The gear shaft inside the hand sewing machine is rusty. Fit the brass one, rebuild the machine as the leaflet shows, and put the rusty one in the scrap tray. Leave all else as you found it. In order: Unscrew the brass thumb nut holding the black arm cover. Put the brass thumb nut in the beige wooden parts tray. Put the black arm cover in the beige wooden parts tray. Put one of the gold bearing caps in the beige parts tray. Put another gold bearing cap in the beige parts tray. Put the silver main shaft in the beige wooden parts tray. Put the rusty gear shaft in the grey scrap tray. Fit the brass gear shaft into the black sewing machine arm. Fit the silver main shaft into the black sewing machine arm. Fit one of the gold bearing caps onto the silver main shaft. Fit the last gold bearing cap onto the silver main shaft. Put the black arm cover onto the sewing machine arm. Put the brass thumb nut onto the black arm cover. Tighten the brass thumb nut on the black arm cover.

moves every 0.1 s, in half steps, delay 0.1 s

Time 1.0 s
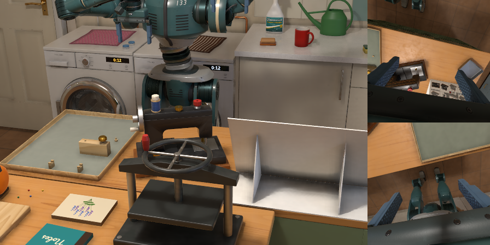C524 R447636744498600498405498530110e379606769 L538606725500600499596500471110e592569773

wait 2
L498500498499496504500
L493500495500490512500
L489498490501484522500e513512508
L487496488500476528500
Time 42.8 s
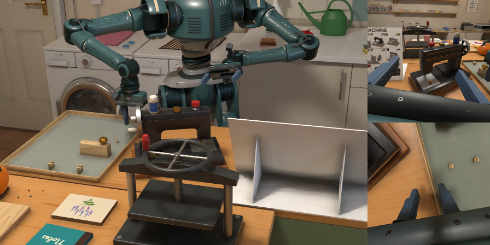C524 R446697691497600498407498536039e391622739 L523662698463507407410523538110e619650761

R524416487502528500504
R524416485502530500500
R524416485500530500503
R526422485500530500500
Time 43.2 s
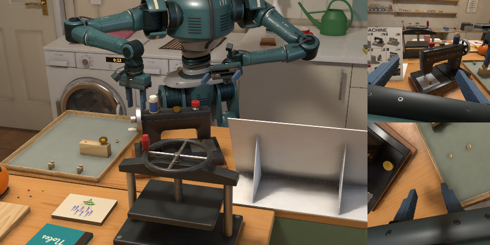C524 R451679688497600499417498555047e393620736 L523662698463507407410523538110e619650761

R530432484500530500500
R531452478500534500500e525482465
R530468474500536500500
R528478473500538500500
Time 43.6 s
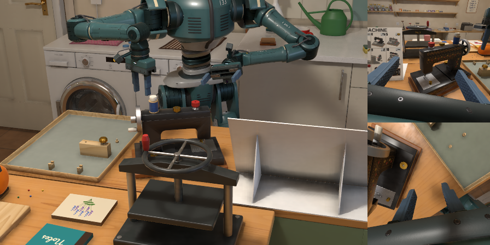C524 R456665685497600499429498571050e397617730 L523662698463507407410523538110e619650761

R526480473500538500506
R526476473500538500500
R528474473500538500500
R528476473500536500500
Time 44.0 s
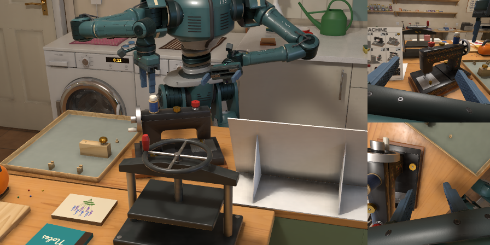C524 R462660679497600501452498588056e403616723 L523662698463508407410523538110e618650761

R527476475500536500500e527484475
R527478475498538500500
R529478476498538500500
R529478476500538500500
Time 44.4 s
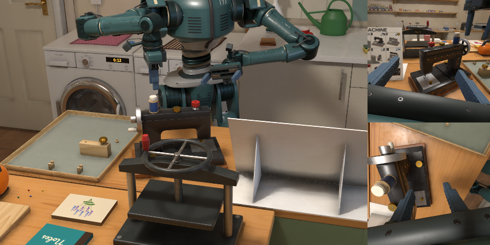C524 R469654673497600501482498598056e409613717 L523662698463508407410523538110e618650761

R528476473500538500500
R524480475500536500500
R521484479500536500500
R517492478500538500500
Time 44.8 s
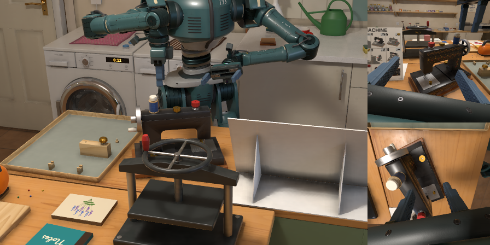C524 R474649667498600502510498599056e416611712 L523662698463507407410523538110e618650761

R513498476498538500500
R511502477498538500500
R511502479500538500500
R513500478500538500500
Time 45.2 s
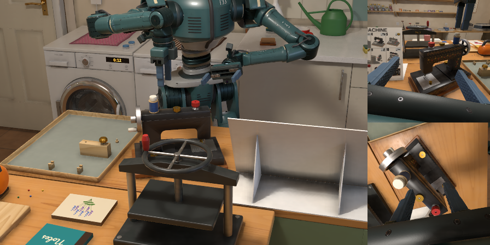C524 R477648663499600503538498592056e421610709 L523662698463508407410523538110e619650761

R513500476500536500500
R511500475500536500500e521490491
R511500477500538500500
R513498480498538500500
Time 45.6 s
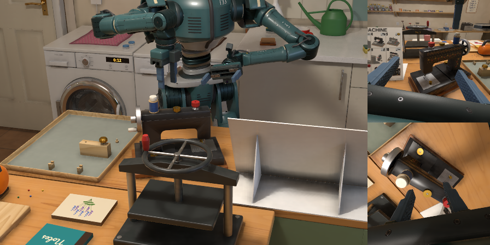C524 R480648658499600503562498578056e425609707 L523662698463508407410523538110e619650761

R513498480498538500500
R513500478500538500500
R511500477500538500500
R513500478500536500500
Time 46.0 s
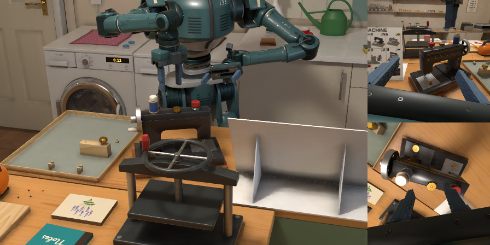C524 R483648654500600503582498557056e430608705 L523662698463507407410523538110e619650761

R515500478500536500500
R513500480500532500500
R510500483500528500500
R508500487500522500500
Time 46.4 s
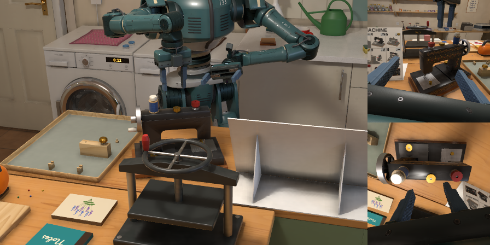C524 R486648649501600503594498534056e436608703 L523662698463507407410523538110e619650761

R505502493498514500500
R501502496498506500500
R500500498500502500500
hold
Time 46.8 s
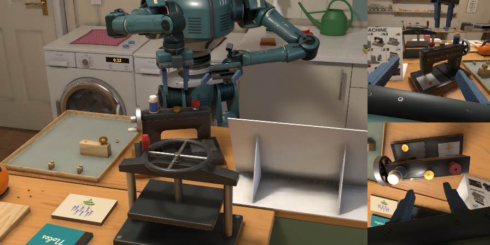C524 R487648647502600503597498523056e438608702 L523662698463507407410523538110e619650761

hold
R500502500500508500500
R500504502500518500503
R500506502500526500500
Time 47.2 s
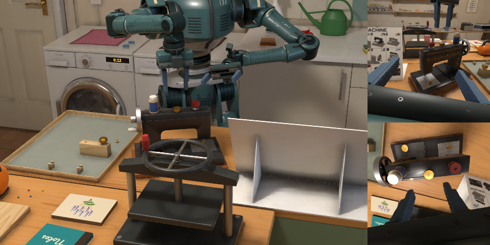C524 R487648647502600503598498520056e438608702 L523662698463507407410523538110e619650761

R500506502500534500495
R500508500500538500500
R500508500500538500500
R500508502500538500500
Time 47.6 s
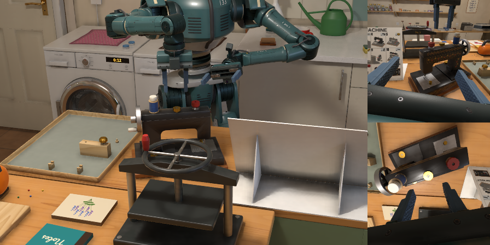C524 R487649648502600502600498496053e438608702 L523662698463507407410523538110e619650761

R500508502500538500500
R500510502500538500500
R500510502500538500503
R500508502500538500500
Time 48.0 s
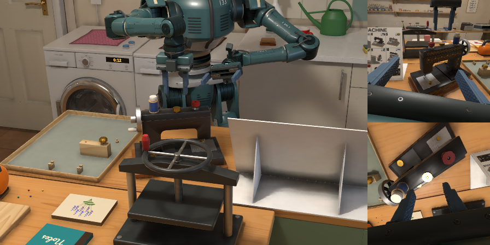C524 R487651648503600502595498468053e437609702 L523662698463507407410523538110e619650761

R500508502500538500495
R502508502500538500500
R502506502500538500500
R500506502500538500500
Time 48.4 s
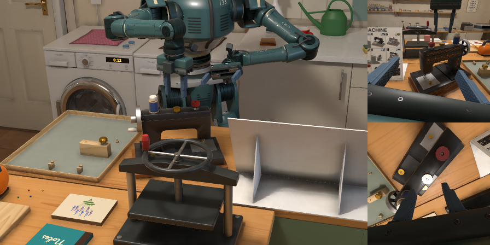C524 R487653649503600501582498443050e436610702 L523662698463507407410523538110e619650761

R500508502500538500500
R500508502500538500500
R500508502500538500500e498496502
R500508502500538500503
